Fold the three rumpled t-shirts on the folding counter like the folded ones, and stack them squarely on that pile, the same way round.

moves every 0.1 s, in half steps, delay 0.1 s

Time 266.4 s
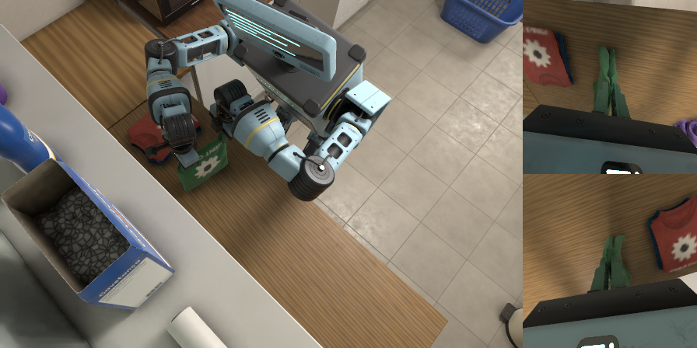C568 R443753362486599495441496580007e428719436 L474753385483598491559503419008e536713335

R472436511491520492500 L484436488490520494500e494466525
R473442509493520493500 L485442486490520494500
R476452509492522495500 L487454483490522496500e505462519
R476470509492524495500 L488470481490524496500e510466514
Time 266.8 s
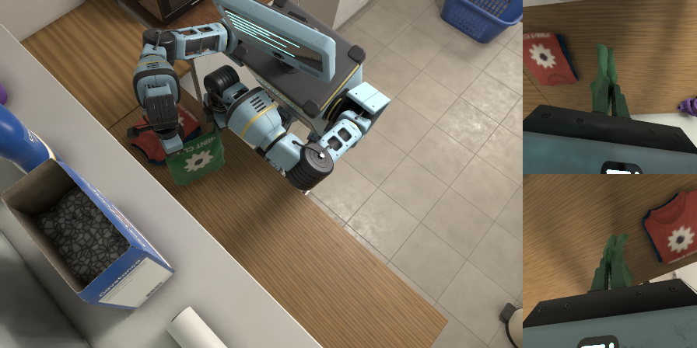C568 R437740364491599490453505588007e427712440 L471739383486598487546495411008e535706340

R477472507492528495500 L488474478491526499500
R479476508493530496500 L485478479493528500500
R481480507493530496500 L484480476493530500500
R480478506492530497500 L484478473491530499500
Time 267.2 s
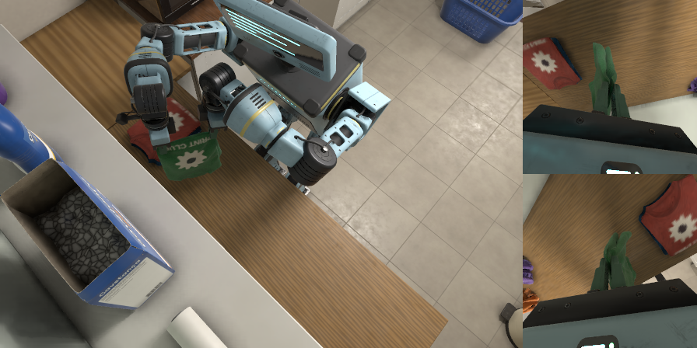C568 R432734366492599486473511596007e426710444 L468734378484597484527489404008e536702342

R479480508492530497500 L485480472491530499500
R480482509493530496500 L485480472493530500500
R481484507493530496500 L484484469493530500500
R482486506492530497500 L482486465492530502500
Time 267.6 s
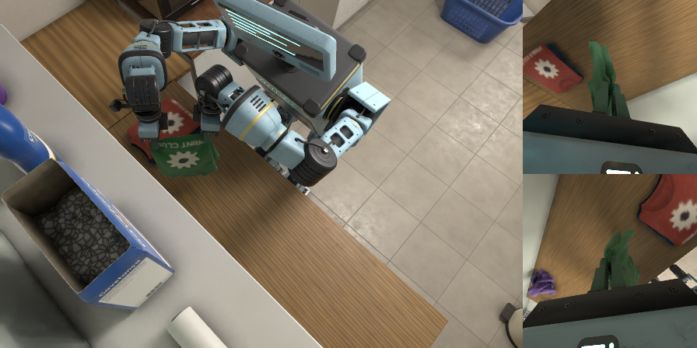C568 R428730368491598483495517598007e425709446 L465730372480597483505484401008e536702341

R483488508492530497500 L482488465493530500500e508500495
R483490508493530496500 L483490463491530499500
R484492507493530496500 L482492461491532499500
R487494506493530496500 L482494461493530500500
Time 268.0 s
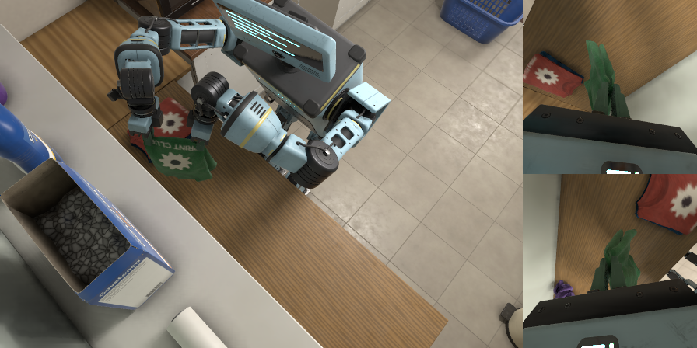C568 R424728369490597479517522596007e424708449 L461727364477596482482478404008e537702340

R490496505493524496500 L486496465494524501500
R493498503494518499500 L490498475494516501500
R496500502 L494500487497510501500
R497500501500504500500
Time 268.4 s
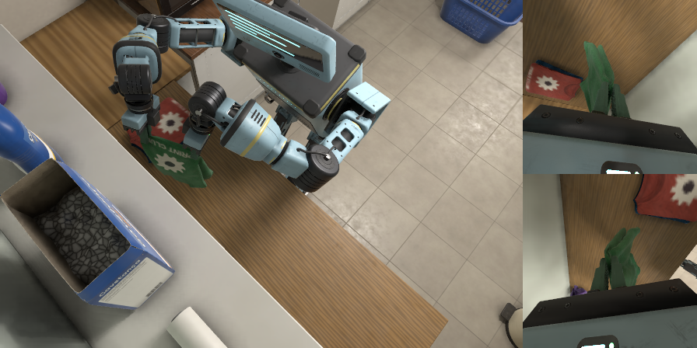C568 R422727370488597477533526591007e422708451 L458727357474595482467474409008e538704338

L500500500500500500500
hold
hold
hold
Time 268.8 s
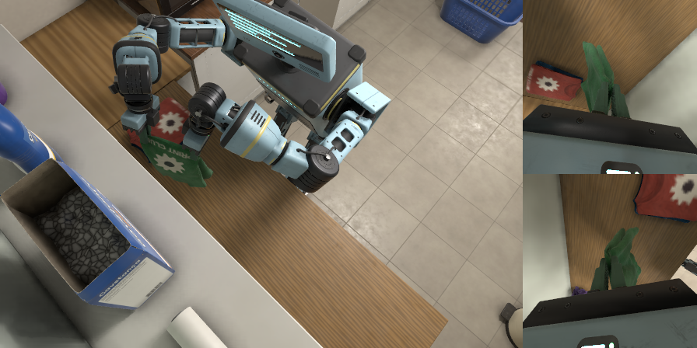C568 R422727370488597477533526591007e422708451 L458727357473595483467474409008e538705338

hold
hold
hold
hold
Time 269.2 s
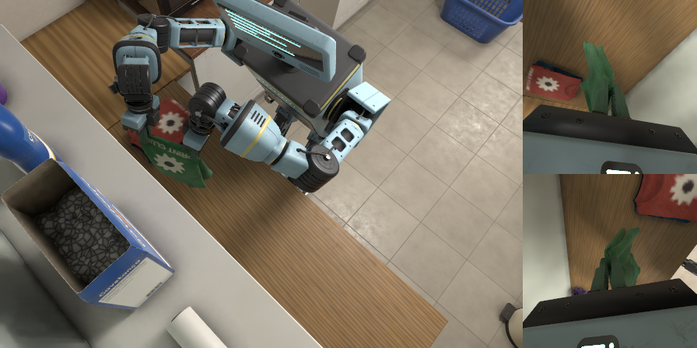C568 R422727370488597477533526591007e422708451 L458727357473595482467474409008e538705338

hold
hold
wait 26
B499499497
B496496487
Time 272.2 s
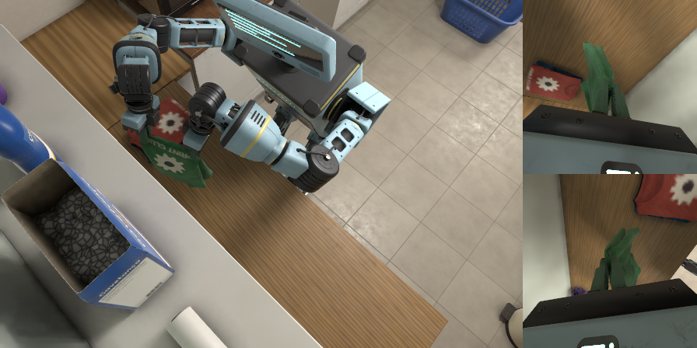C568 R422727370488597477533526591007e422708451 L458727357474595482467474409008e538705338

B491492471
B485487455
R500498507 B481483442
B478480435
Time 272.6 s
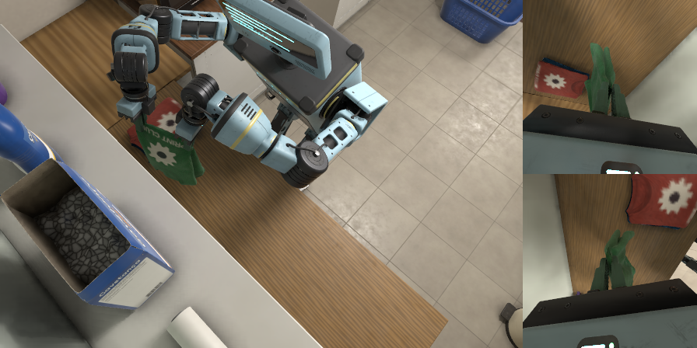C568 R416727384486597479540525588007e423708466 L451727368472595485460474412008e529705344

B477480432
B478481434
B481483440
B485486452
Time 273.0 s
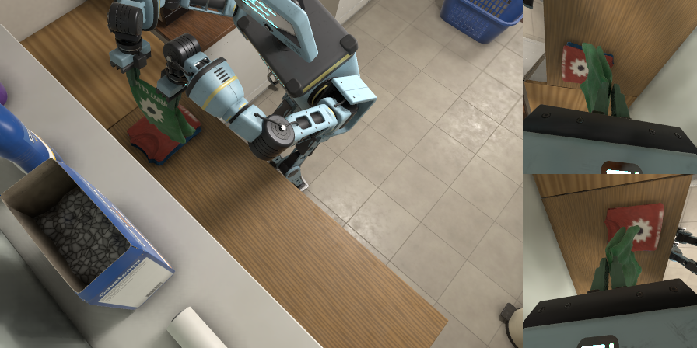C568 R406727424482597481557526578007e429708502 L437727402470595490443474422008e509705362

B489491467
B495496484
hold
hold
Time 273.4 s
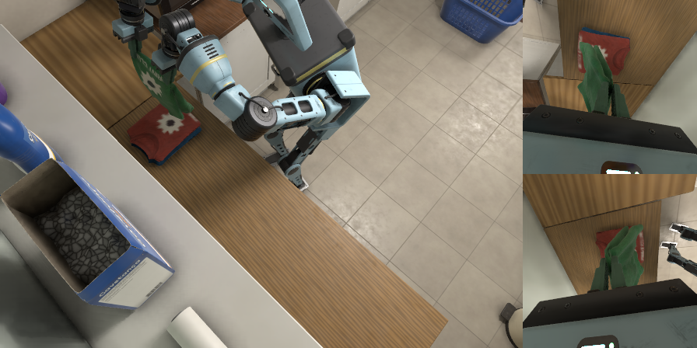C568 R405727447480597483565526571007e435709521 L433726421469595493435474429008e500705373

hold
hold
hold
hold
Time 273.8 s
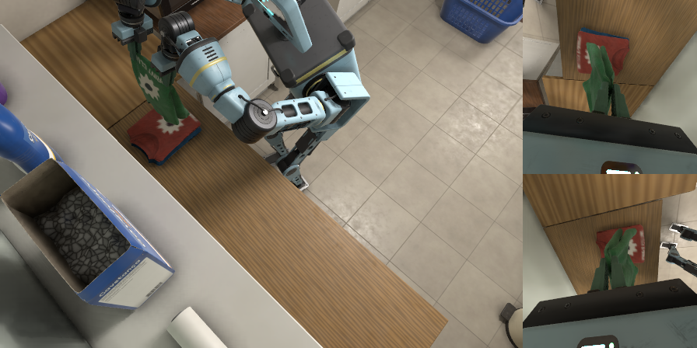C568 R404727445480597483565526572007e435708520 L433727420469595494435474428008e500705373

hold
hold
hold
hold
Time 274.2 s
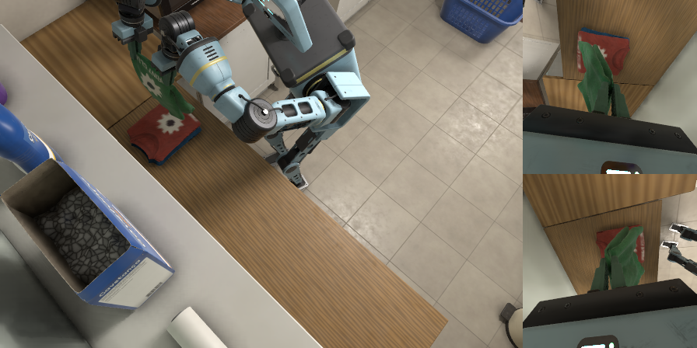C568 R404727445480597483565526572007e435708521 L433727420469595494435474428008e500705373

hold
hold
hold
hold
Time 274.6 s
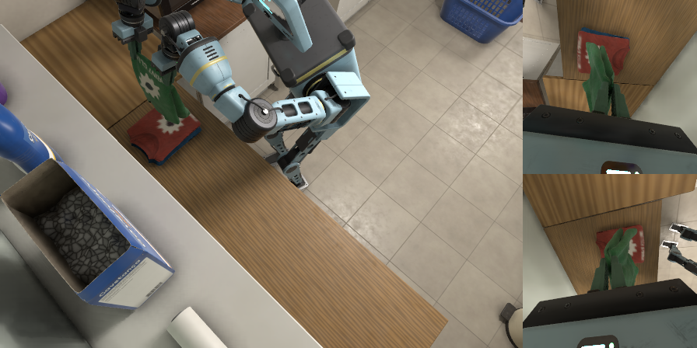C568 R404727445480597483565526572007e435708521 L433727420469595494435474428008e500705373

hold
hold
hold
hold
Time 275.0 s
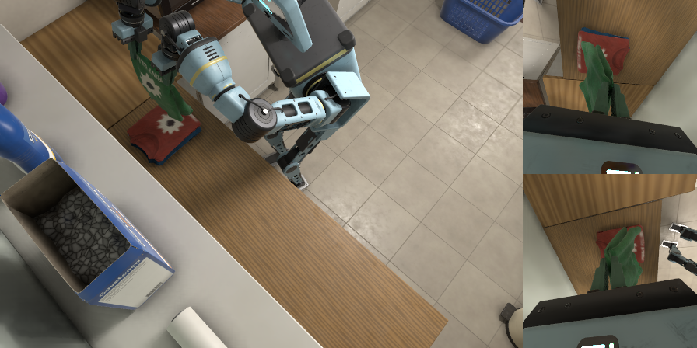C568 R404727445480597483565526572007e435708521 L433727420469595494435474428008e500705373

hold
hold
hold
hold
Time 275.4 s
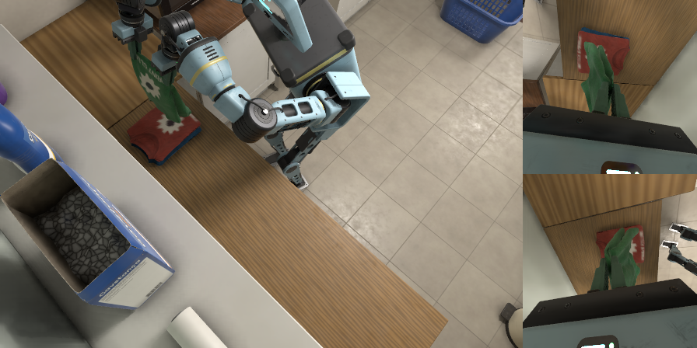C568 R404727445480597483565526572007e435708521 L433727420469595494435474428008e500705373

hold
hold
hold
hold
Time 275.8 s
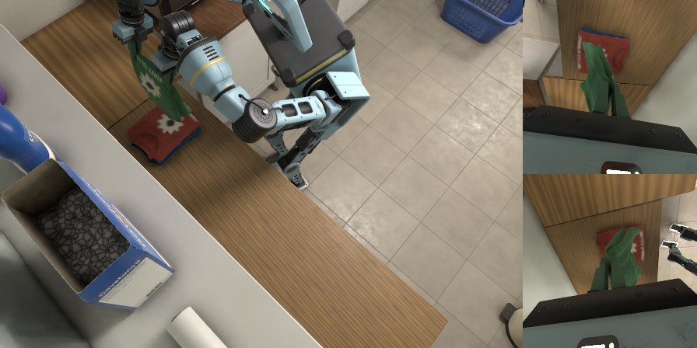C568 R404727445480597483565526572007e435708521 L433727420469595494435474428008e500705373

hold
R493500489499500502500 L493500489499500502500
R481500477495500504500 L483502475495500504500
R472504461491500506500 L470504460493500507500
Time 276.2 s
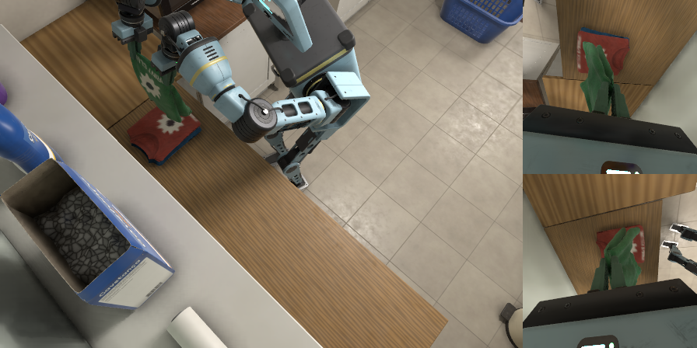C568 R404727445480596483565526572007e435708520 L432727419468595493435473428008e500705373

R463506453490500508500 L464506452490500508500
R462508451489500510500 L463508449489500510500
R462508451489500510500 L463510449489500510500
R464512452489500510500 L464514452489500510500
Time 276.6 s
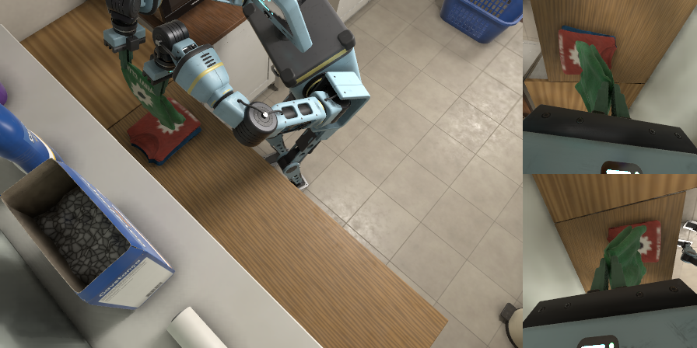C568 R397728435475594477563534570007e435710513 L425728410463592487437465430008e500706370

R464514452489500510500 L464516452489500510500
R465516455488500511500 L466518453489498510500e506508487
R465518455488500511500 L465518455491498511500
R468518457489500510500e504510474 L467518458491500511500
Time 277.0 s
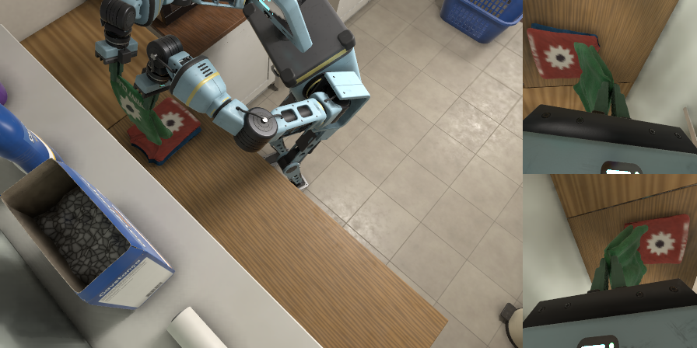C568 R389731425469590469560544567007e436713506 L418732399457588480440456433008e501709368

R467518458489500510500 L467520458489500510500
R467520458489500510500 L469522459489500510500
R468524461489500510500 L468524461489500510500
R468530464491500511500 L469532462490500508500
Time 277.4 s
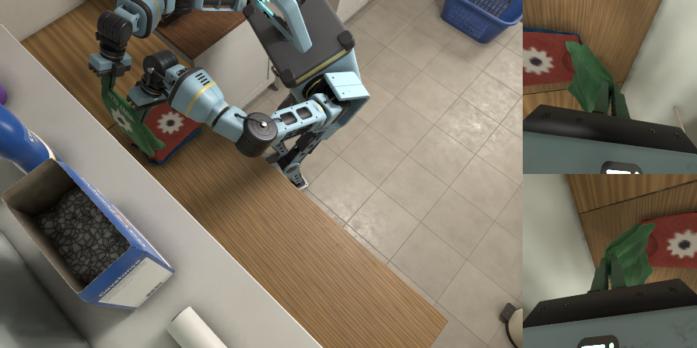C568 R382736415463585463556553564007e437716500 L411736390451583473444447437008e501712366

R469534467492500509500 L469534467492500509500
R474532474491500506500 L475530473493500507500e500512493
R481522481492500505500 L483522482494500506500
R489510491 L493510493
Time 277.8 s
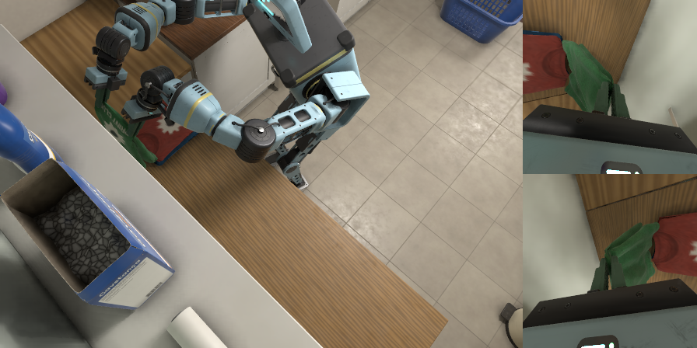C568 R376743408458580457553559561007e437721495 L404743382447579468447440440007e500716364

hold
L501498498
hold
hold
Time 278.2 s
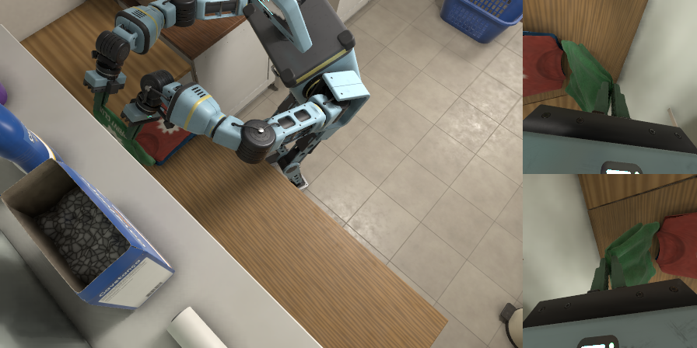C568 R375744407457579456552561560007e437722494 L404744381446577467448438441007e500717363

hold
R500500500499500502500 L500500500
hold
hold
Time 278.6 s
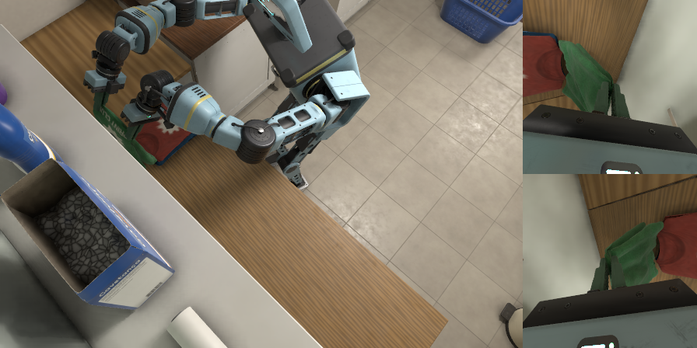C568 R375744407457579456552561560007e437722494 L404744381446577467448438441007e500717363

hold
hold
hold
hold
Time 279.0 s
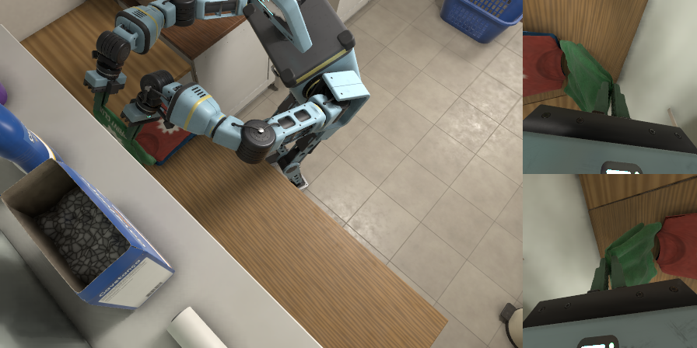C568 R375744407457579456552561560007e437722494 L403744381446577467448438441007e500717363

hold
hold
hold
hold
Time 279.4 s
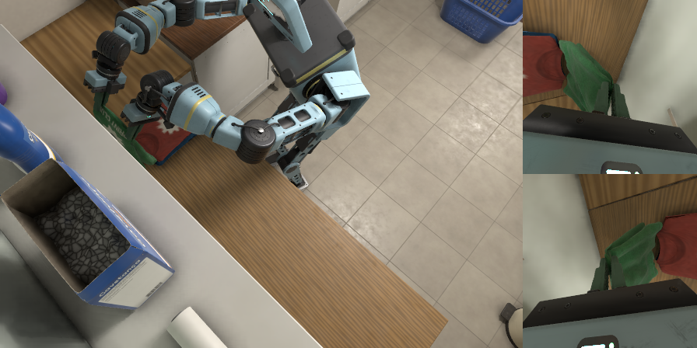C568 R375744407457579456552561560007e437722494 L403744381446577467448438441007e500717363

hold
R506506506 L505506508
R512512515 L511514516
R520518524 L519520526
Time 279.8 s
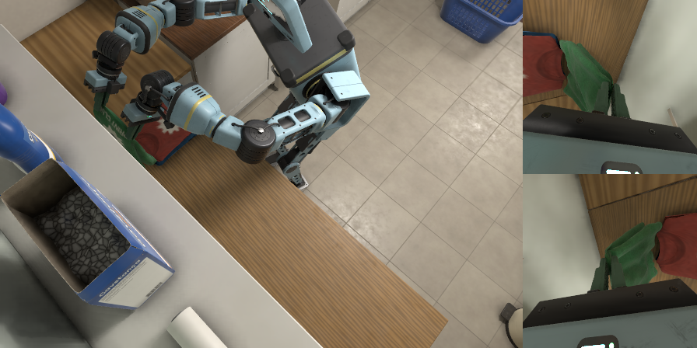C568 R376745407457579456552561560007e436723495 L404744382446577467448438441007e500717363

R526520530497502501500 L527520533
R533518534 L531516538
R536512537499500502500e486498564 L534512540
R537510539 L535510538499500502500
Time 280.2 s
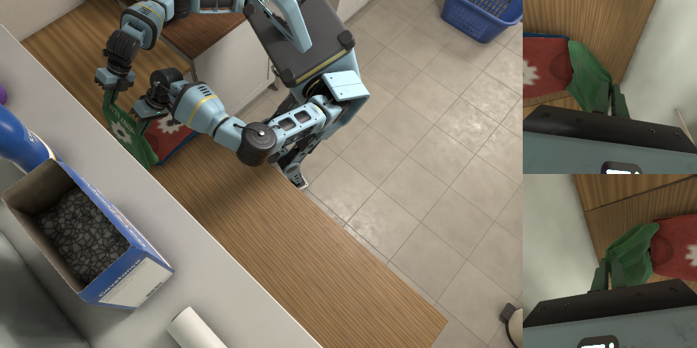C568 R381749413456578456552562558007e432725508 L409749389446577467448438441007e501718362

R535510538497500501500 L535512538
R533518537497500501500 L535518538497500501500
R532518536496500502500 L533518537496500502500
R532522536496500502500 L533520534496500502500
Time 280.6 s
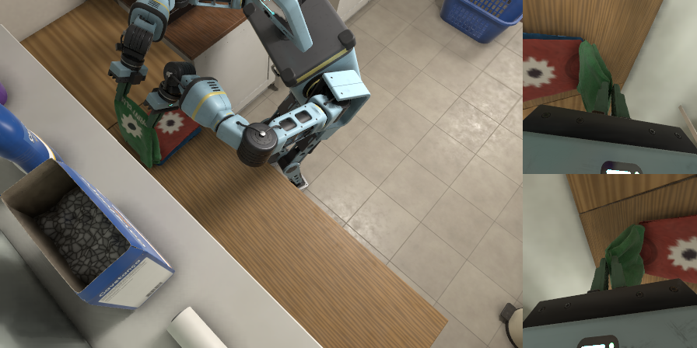C568 R388751422455577455551564558007e429725520 L416751397445576466449437442007e501718362

R531524533496500502500 L531522533496500502500e497498505
R529524532 L531526533496500502500
R529526532496500502500 L529528532498500503500
R528528531e501508543 L528528531498500503500
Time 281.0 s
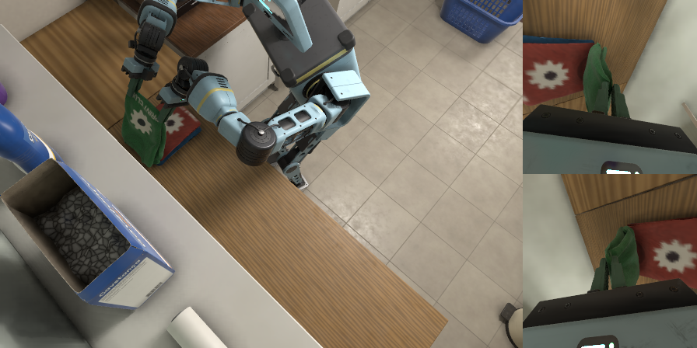C568 R395756429454575453550566556007e428729531 L423756405443574464450434444007e501718362

R529532530498500503500 L528530531496500502500e490504513
R529530530498500503500 L528532531496500502500
R528526531495500504500 L527530529496500502500
R526538530496498502500 L525538527496500502500
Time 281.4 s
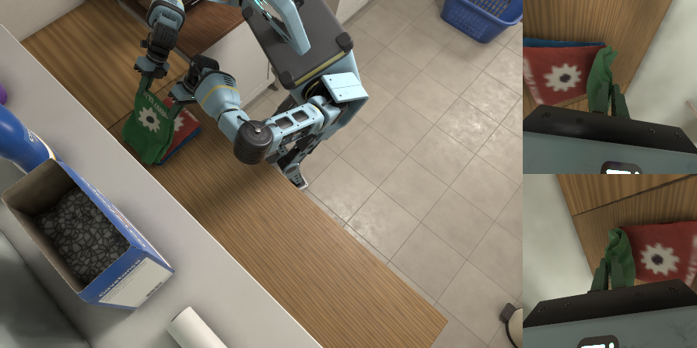C568 R401762436452573451548569554007e429731540 L429763411441572463452432445007e498719365

R525540527496498502500 L524538526
R524536526496500502500 L524536526496500502500
R524536526 L525536527496500502500
R524538526496500502500 L525538527498500503500
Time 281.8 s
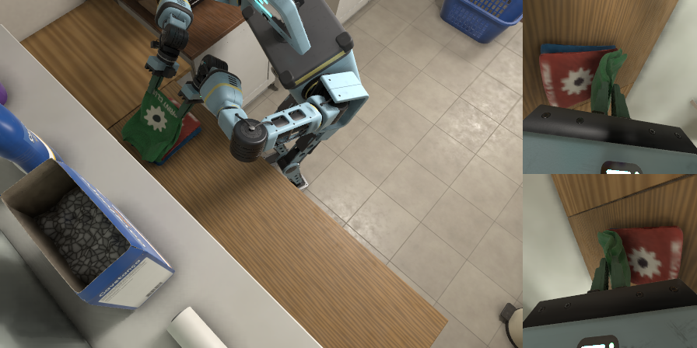C568 R406770442451570449546571553007e429736547 L434771417440570461453429447007e495722368

R524540526 L524540526498500503500
R522540525498500503500 L520540524496500502500
R521540523497500505500 L521542523496500502500
R521542520495500504500e511522524 L520544522496500502500
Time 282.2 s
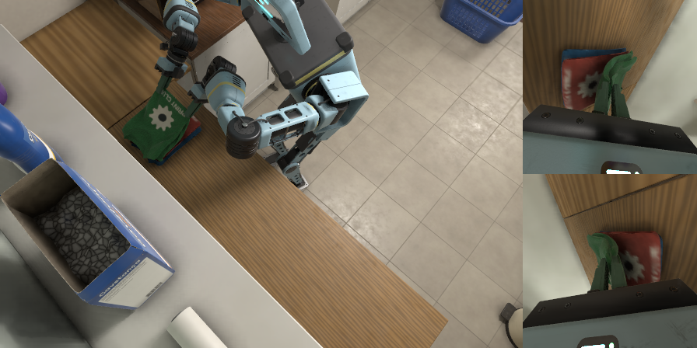C568 R411779448449568447545573551007e431741554 L439779423438567459455427449007e491726372

R518544521 L519544519496500502500
R517546518496500502500 L516544519498500503500
R517552518496500502500 L516550517497500501500e485520528
R511536512 L511536512496500502500e488500528
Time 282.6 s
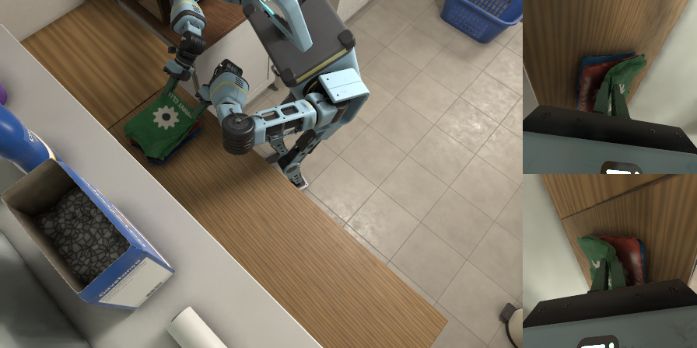C568 R415789453448566446544575549007e433747558 L443789428437565458456425450007e487731378

R506526509 L508526510e491494522
R504516505499500502500 L505516503
hold
hold
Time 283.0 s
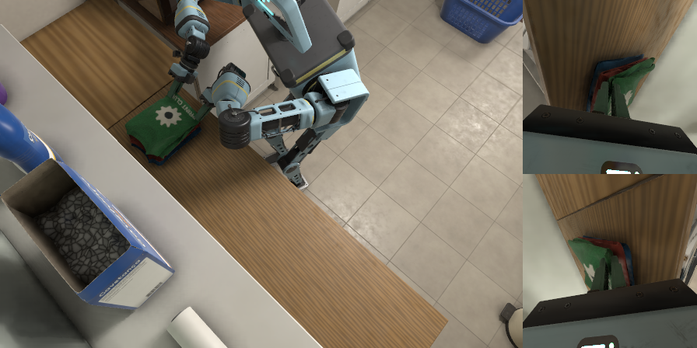C568 R417794455447564445542577548007e434751561 L445795430436563457457424452007e485731382

hold
hold
R498504496 L497504498
R494508494500500500519 L495508497500500500519
L496506495
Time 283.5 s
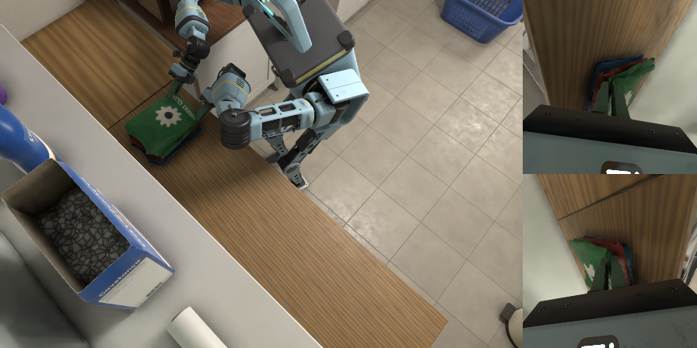C568 R417795454447564445542577548007e434751560 L445795429436564457457424451007e485731382

hold
R500500500 L500500500
hold
hold
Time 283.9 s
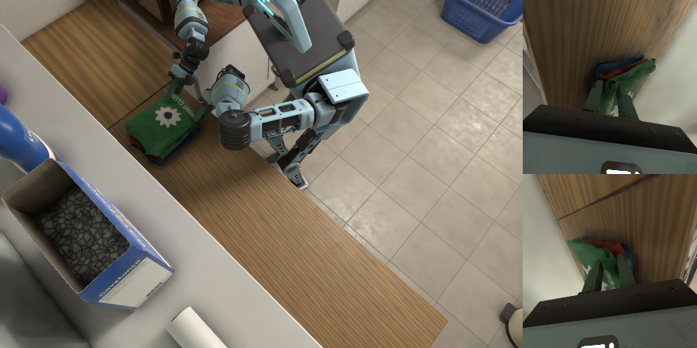C568 R416796454447564445542577548026e434752560 L444796429436564457457424451027e485732381

hold
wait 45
R509494508 L507492507
R518486516500500500505 L517484515500500500504e498488515
R524474522 L526474523e497470524
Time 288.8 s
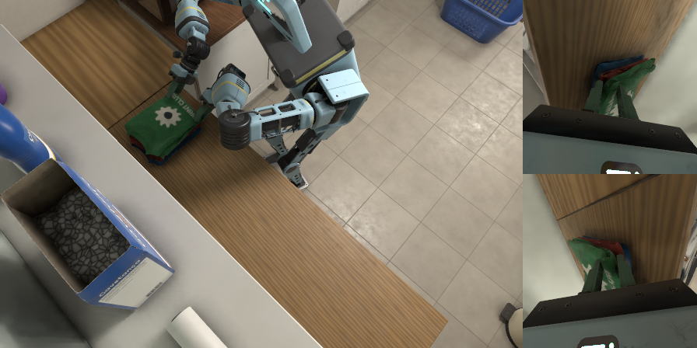C568 R418795455447564445542577548026e434752561 L445795430436564457457424451029e485732382

R524466522501500498505 L528468522e499452528
R516466517505500496500e503474511 L524466510502500497500e508444514
R506462506506500494504 L518462497506500494505e519440495
R500462500507500493500e498462492 L516462489510498492500
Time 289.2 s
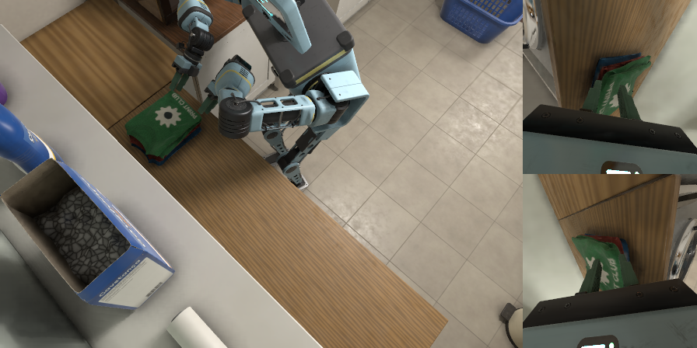C568 R421787459448566446543575549036e435748564 L451787433437565457456425451035e486723386

R499468497511500490504 L516468486511498490504e524472465
R498472499512500489500 L516468482509500489500
R494448494508500491504 L513448480507500493504
R494456491508500491500e497460482 L514458473508500491500
